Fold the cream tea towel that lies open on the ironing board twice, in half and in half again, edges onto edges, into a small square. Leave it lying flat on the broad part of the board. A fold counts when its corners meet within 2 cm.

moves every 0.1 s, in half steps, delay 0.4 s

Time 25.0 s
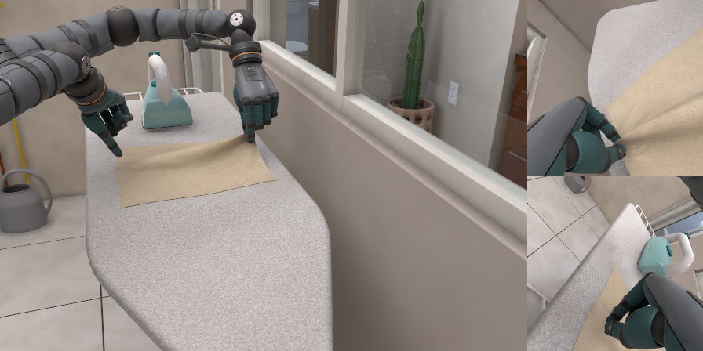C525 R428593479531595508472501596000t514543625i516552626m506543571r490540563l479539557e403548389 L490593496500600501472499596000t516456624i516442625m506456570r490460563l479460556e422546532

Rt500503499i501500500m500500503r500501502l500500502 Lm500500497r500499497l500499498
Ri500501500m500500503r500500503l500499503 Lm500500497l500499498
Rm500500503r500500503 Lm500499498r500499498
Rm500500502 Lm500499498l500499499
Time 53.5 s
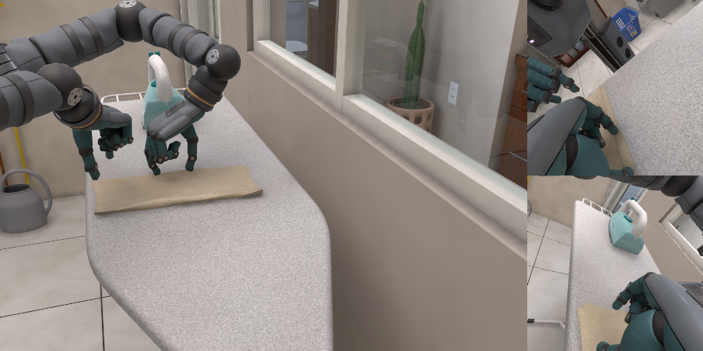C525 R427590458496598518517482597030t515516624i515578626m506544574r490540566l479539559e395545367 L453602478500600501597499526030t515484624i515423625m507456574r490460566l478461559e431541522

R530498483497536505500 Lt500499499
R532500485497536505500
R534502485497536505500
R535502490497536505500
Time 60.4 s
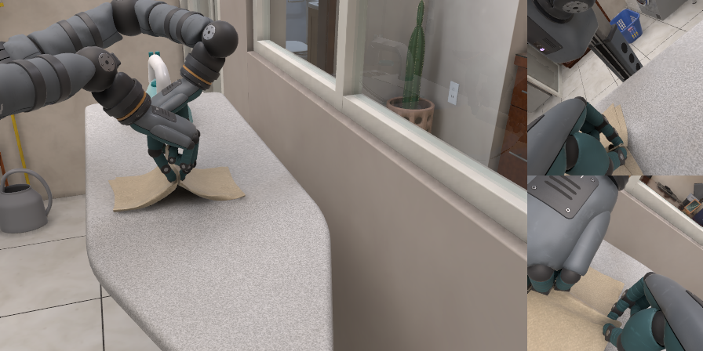C525 R461592448497599510597500524000t516539623i518554624m507545563r490543556l478542551e400542381 L453592478501600501596499527000t516460623i517446624m507455563r490457556l478458551e429538523

R535446492500500472500 L537446491505500483500
R537452491500502472500 L538452490506500482500
R534458488502502473500 L537460488505500481500
R516474485503502475500 L516472485503500482500
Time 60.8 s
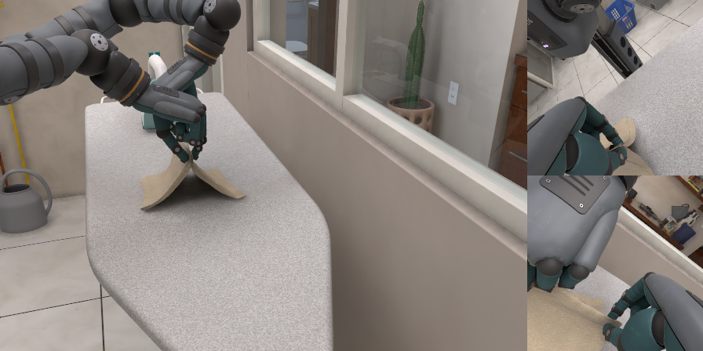C525 R468581447514599508596484524000t516539623i518554624m507545563r490543556l478542551e399538380 L460581477511599503596488526000t516460623i517446624m507455563r490457556l478458551e430533519

R489490483504500476500e489500468 L489486483503500485500
R458510483505500481500 L458508483503500488500
R435530483504500486500 L437530482502500490500
R429544482503500488500 L431542484502500490500
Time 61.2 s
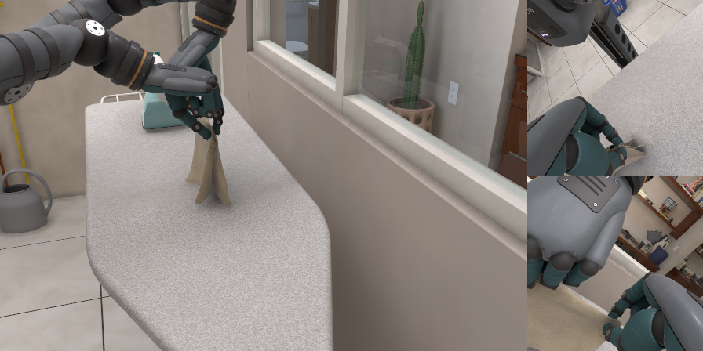C525 R477571445534594509591465522000t516539623i518554624m507545563r490543556l478542551e398536380 L469571475524597506593475526000t516460623i517446624m507455563r490457556l478458551e431527513

R432548483503500485500 L433546484502500490500
R433550484505500483500 L433548484502500490500
R436550485505500483500 L433548484502500490500
R436552485502500483500e490552475 L436550485501500489500
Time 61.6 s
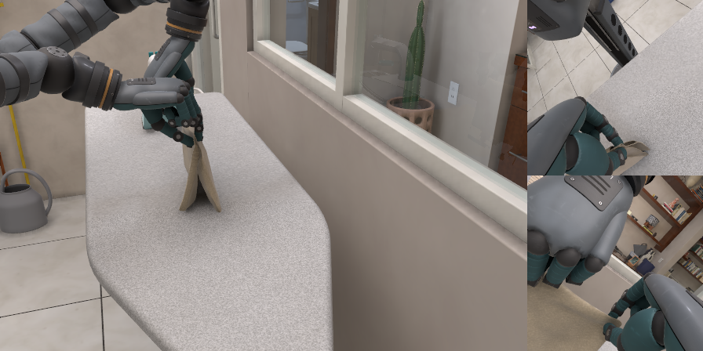C525 R468574441547588512585452521000t516539623i518555624m507545563r490543556l478542551e395538370 L460574471533594508590466525000t516460623i517446624m507455563r490457556l478458551e428527518

R439552485502500483500e490556478 L439550485501500489500
R446546487503500485500e488556482 L444546488501500492500e501508502
R453538489504500486500e487548487 L451538490502500493500e505502496
R463530492502500490500 L461528490501500494500
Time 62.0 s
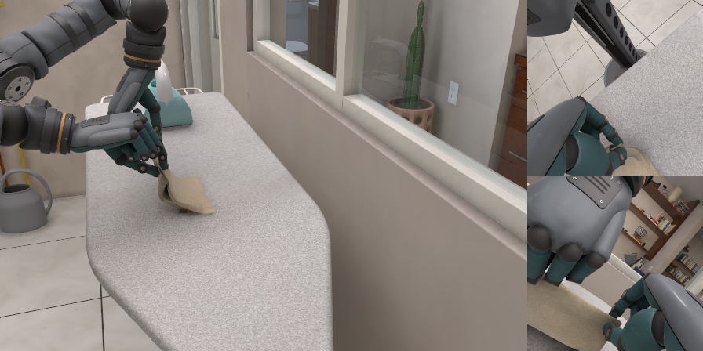C525 R454586437558580514578441519000t516540623i518555624m507545563r490543556l478542551e393550361 L446585467541590511587457524000t516460623i517446624m507455563r490457556l478458551e425530524

R468524492501500494500 L467522491500500497500
R475516494502500496500 L475516494502500499500
R481512495 L481512495
R488506497499500498500 L488506497
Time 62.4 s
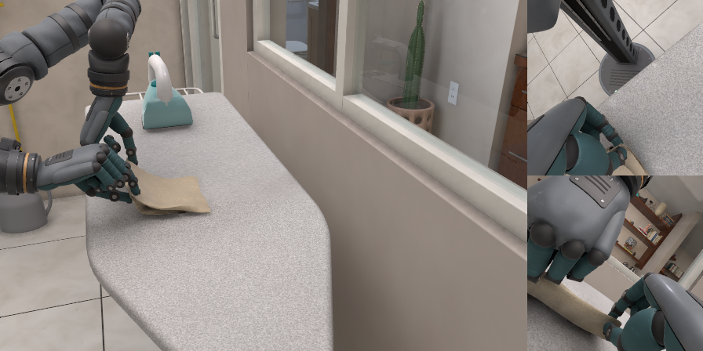C525 R443595435566573516571432517000t516540623i518555624m507545563r490543556l478542551e390561357 L435595465548587512584451524000t516460623i517446624m507455563r490457556l478458551e425532524

hold
hold
hold
hold
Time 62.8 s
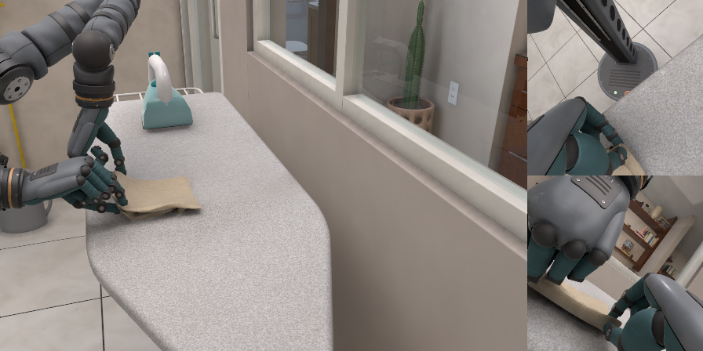C525 R438598434568571517569430516000t516540623i518555624m507545563r490543556l478542551e388567355 L431598463549586513583450523000t516460623i517446624m507455563r490457556l478458551e426531523

hold
L499498498
hold
L499500498
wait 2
L497498500
Rt500510497i500489496m500500501l500499500 Lt501489496i502510496m500500501
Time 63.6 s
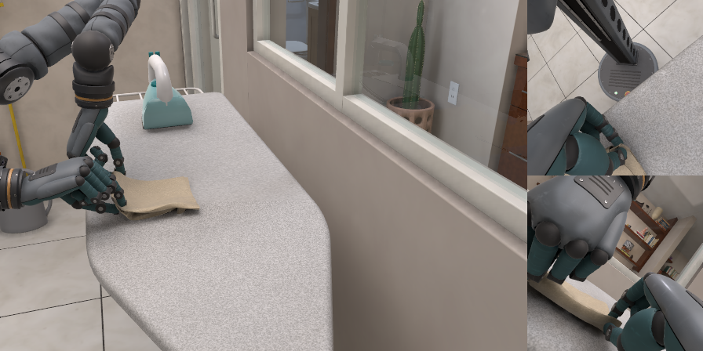C525 R438598434568571517569430517000t516540623i518555624m507545563r490543556l478542551e388567356 L431598463549587513583450523000t516460623i517446624m507455563r490457556l478458551e426531523

Rt499501499i499498498m500499505r500499504l501498502 Lt500498499i500501499m500500502r500502503l501502502
Rt499490501i498509500m500500506r500498508l501498506 Lt499509501i498491501m499500506r500501505l501502506
Rt500487502i499512501m500499506r500499506l501498507 Lt499513501i498487501m499501506r500502506l501502507
Rt500486502i499513502r500499503 Lt499514501i498487501
Rt500493501i499507501m499500502r500500502l500499503 Lt500508501i499493501m500500503r500500502l500501503
Ri500502500m499500502r500500502l500500502 Lt500503500m500500502r500500502l500500502
Rm500500502r500500502 Lm500500502r500500502
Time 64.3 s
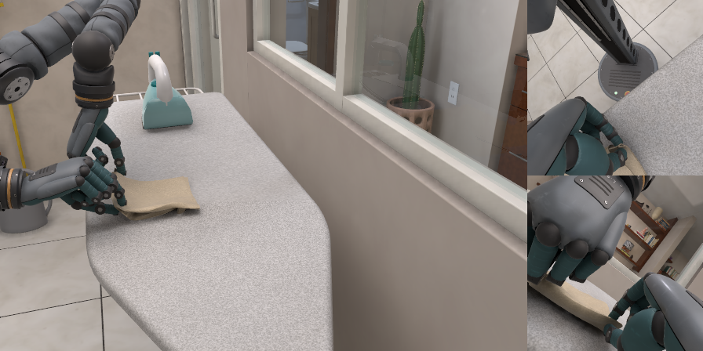C525 R438598434568571517569430517000t515536623i516558624m507544568r490541561l479540555e388567356 L431598463549587513583450523000t516464623i516442624m506455567r490459560l479460555e426530522

Rm500500502r500500502 Lt500499500i500501500m500500502r500500502
Rm500500502r500499501 Lm500500502r500500502
R497500500500500503500m500500502r500499501 Lm500500502
R496500498499500506500m500500502 L496500498498500501500m500500502
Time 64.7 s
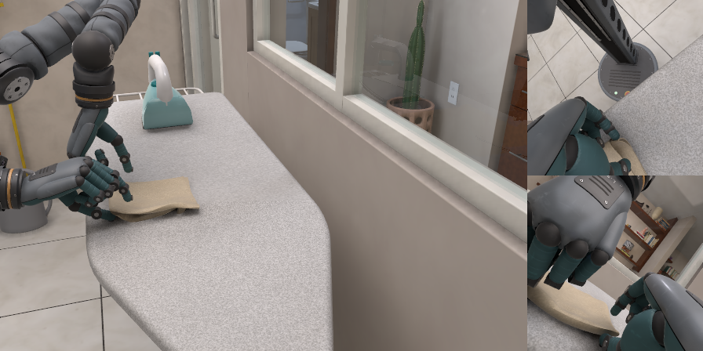C525 R438598434568571517569430517015t515526624i515568625m506544571r490541564l478539559e388567356 L431598463549587513583450523016t515474624i515432626m506456571r490459564l479461559e426530522

R496498498498500510500 L494500499498500507500
R493500498497500512500 L494500499498500510500m500500501
R492500499497500515500 L493500498498500510500
R493498498495500517500 L493500498498500510500
R494498499495500517500e504472499 L492500499498500510500
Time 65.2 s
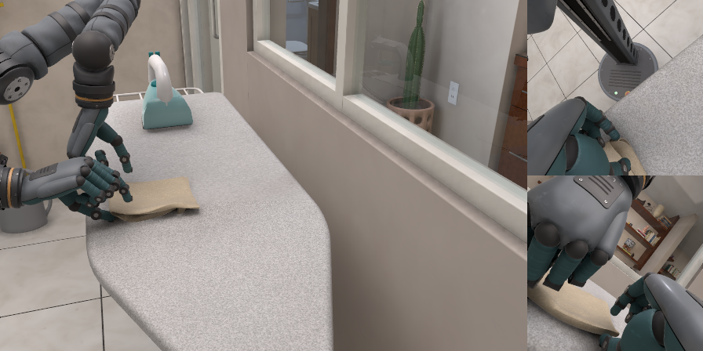C525 R438599434567573517571431517015t515526624i516568625m506543574r490540566l478539560e388566355 L431598463548587512584450524015t515474624i515432626m506456573r490459566l479461560e426531523

R494500499495500517500 L492500499497500512500
R493498498497500515500 L493500498497500512500
R493498498497500515500 L493500498498500510500
R493500498495500517500 L493500498498500510500
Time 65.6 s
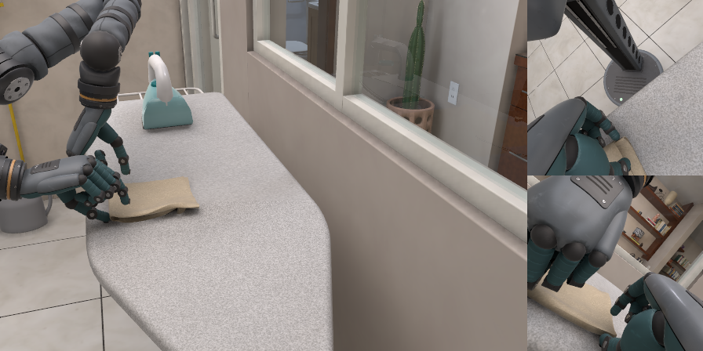C525 R437599433558580514578440519015t515526624i516568625m506544574r490540566l478539560e388562355 L430599463541590510587457524014t515474624i515432626m506456574r490459566l479461560e426532523

R493500498495500517500 L493500498498500510500
R493498498497500515500e500470500 L492500499498500510500
R493500498497500515500 L492500499498500510500
R494500499495500517500 L493500498499500511500
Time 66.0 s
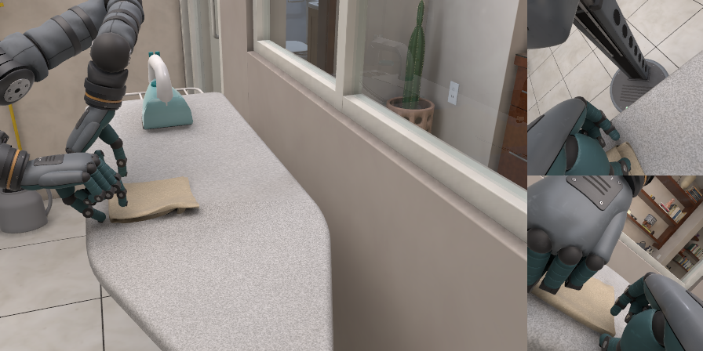C525 R436599433547587512585451521015t515526624i516568625m506544574r490540566l478539560e389557356 L428599463533594508591466525014t515474624i515432626m506456574r490459566l479461560e426534524

R494500499495500517500 L493500498499500511500
R493500498497500515500 L493500498496500511500
R494498499497500515500 L493500498496500511500
R494498499495500517500 L494498499498500510500
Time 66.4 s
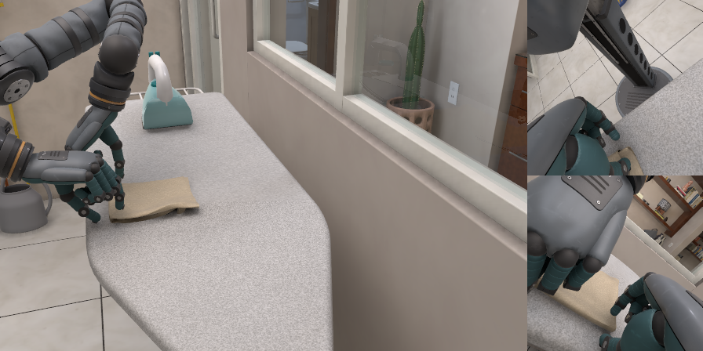C525 R434600433536593509590463522015t515526624i516568625m506544574r490540566l478539560e389551356 L427599462526596506593474526014t515474624i515432626m506456574r490459566l479461560e426535524

R496496498495500517500 L494498499498500510500
R494486499497500512500 L494488499499500508500
R494468499 L494470499
R493456498 L495456497
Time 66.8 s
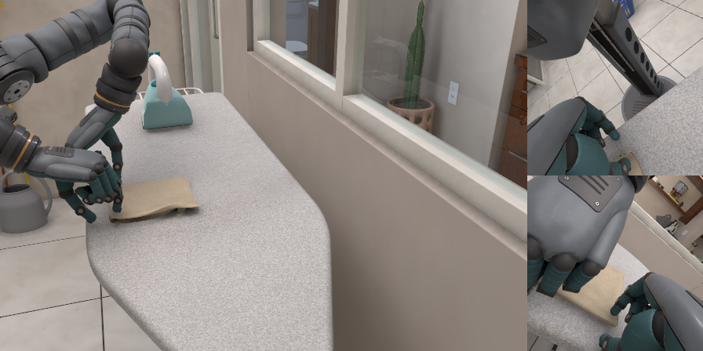C525 R433600433524597506594476523015t515526624i516568625m506544574r490540566l478539560e390548357 L425599462517599504595483526014t515474624i515432626m506456574r490459566l479461560e427537524

R496452498 L496450498500500500500
R497456500e490468500 L505456506
R499466498 L523466515
R499468498 L540470527
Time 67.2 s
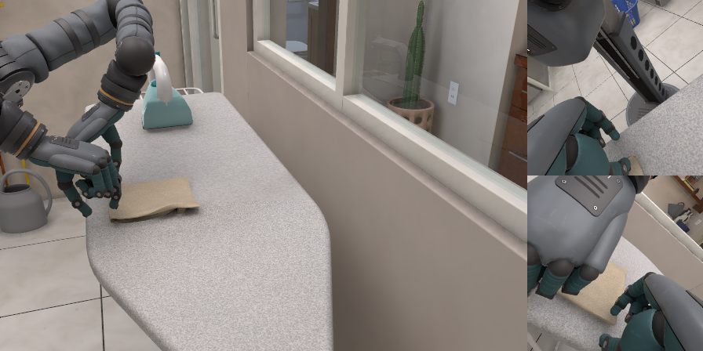C525 R432596432515599504596485523015t515526624i516568625m506544574r490540566l478539560e390543358 L425596462511599503596489526014t515474624i515432626m506456574r490459566l479461560e427536525

R497462500 L556464535500502500500
R497458500 L558462538
R497464500 L549466532
R496474498 L534476524
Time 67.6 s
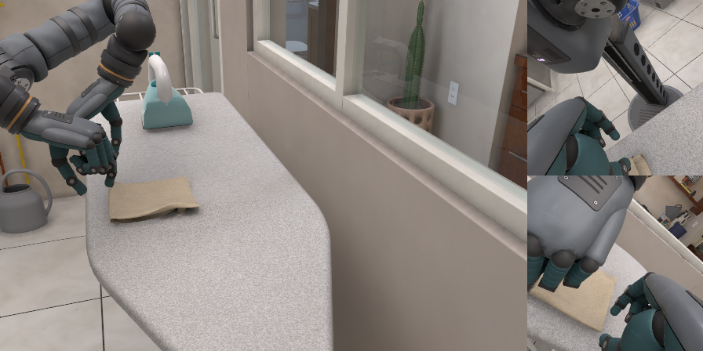C525 R432587432515599504596485523015t515526624i516568625m506544574r490540566l478539560e387537358 L427587463511599503596489526014t515474624i515432626m506456574r490459566l479461560e425535525

R497482497 L525482516502502499500
R499488498 L516488510
hold
hold
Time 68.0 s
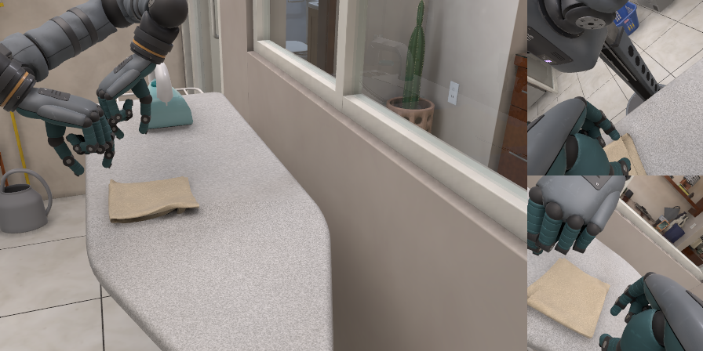C525 R432580432515599504596484523015t515526624i516568625m506544574r490540566l478539560e386533358 L438580470510599502596489526014t515474624i515432626m506456574r490459566l479461560e424535526

hold
hold
hold
hold
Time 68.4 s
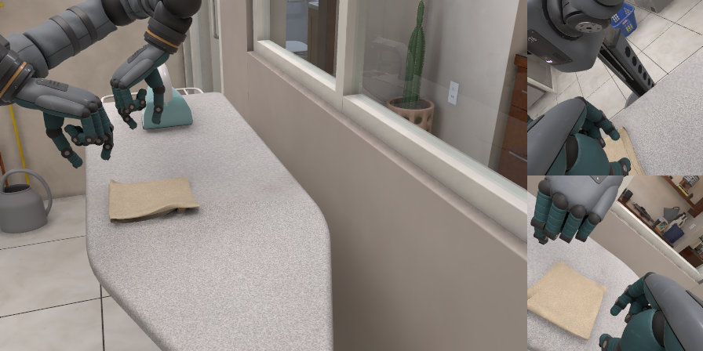C525 R432576432515599504596485523015t515526624i516568625m506544574r490540566l478539560e385531358 L443577474511599502596489525014t515474624i515432626m506456574r490459566l479461560e424534526

hold
hold
hold
hold
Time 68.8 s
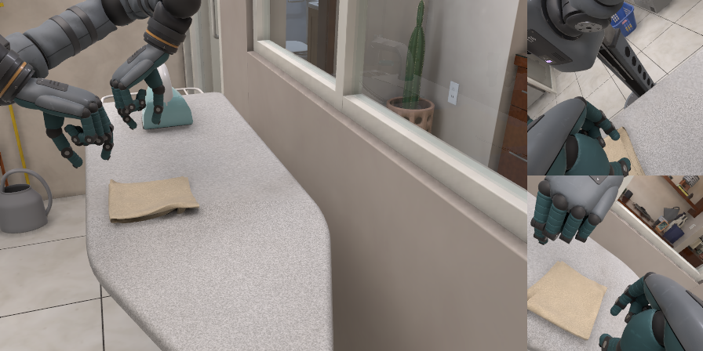C525 R432576432515599504596485523015t515526624i516568625m506544574r490540566l478539560e385531358 L443577474511599503596489525014t515474624i515432626m506456574r490459566l479461560e424534526

hold
hold
hold
hold
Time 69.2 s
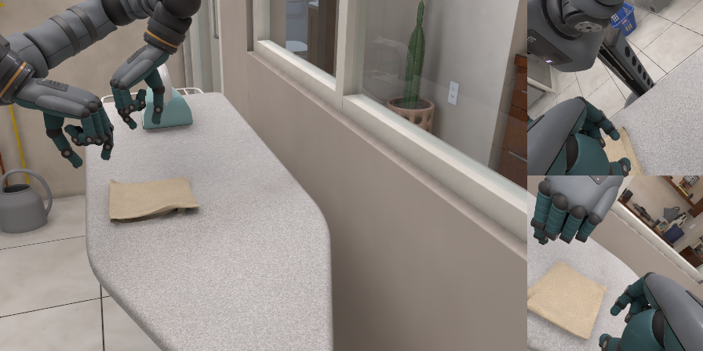C525 R432576432515599504596485523015t515526624i516568625m506544574r490540566l478539560e385531358 L443577474511599503596489525014t515474624i515432626m506456574r490459566l479461560e424534526

done
